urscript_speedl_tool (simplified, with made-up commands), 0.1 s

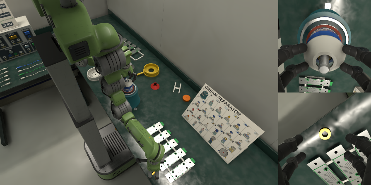R 54 1053 316, 0 100 0, 1 0 100, 74, tips 19 -45 146, 18 45 146, -18 45 146, -18 -45 147. L -104 923 861, 1 100 0, 77 0 64, 56, tips 18 36 136, 18 -36 137, -18 -36 136, -18 36 137. Base. Camera 1919, -2 77 64, 100 2 0

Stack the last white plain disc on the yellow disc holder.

right: speedl(in_tool([0.000, 0.000, 0.000, 0.00, 0.00, 0.00]), a=5)
right: rq_move(104)
right: set_thumb([0.000, 0.000, 0.000])
right: set_index([0.000, 0.000, 0.000])
right: set_middle([0.000, 0.000, 0.000])
right: set_ring([0.000, 0.000, 0.000])
left: speedl(in_tool([0.005, 0.001, 0.022, 0.00, 0.00, 0.00]), a=5)
left: rq_move(171)
left: set_thumb([0.000, 0.000, 0.000])
left: set_index([0.000, 0.000, 0.000])
left: set_middle([0.000, 0.000, 0.000])
left: set_ring([0.000, 0.000, 0.000])
set_base([0.000, 0.000, 0.00])
